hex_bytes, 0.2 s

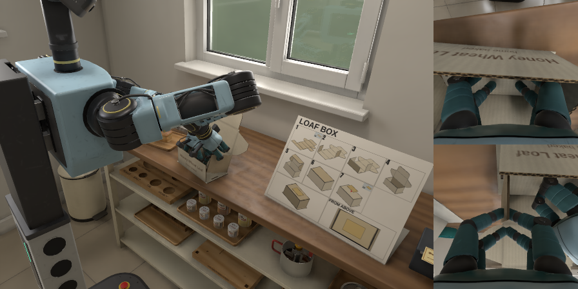R 25 625 1055, 41 83 38, -69 0 73, 0, tips 19 -7 126, 19 4 125, -19 6 126, -19 -4 126. L -64 699 1115, 3 100 3, -69 0 72, 38, tips 19 26 131, 19 -29 132, -19 -25 131, -19 25 131. Base. Camera 718, 1 48 87, 100 -2 0

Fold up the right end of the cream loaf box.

8237F57F6800800800FFF7FF7F380C8008008008008008008008008008008008008008008009378008008008008187F5800800800800800800800800800
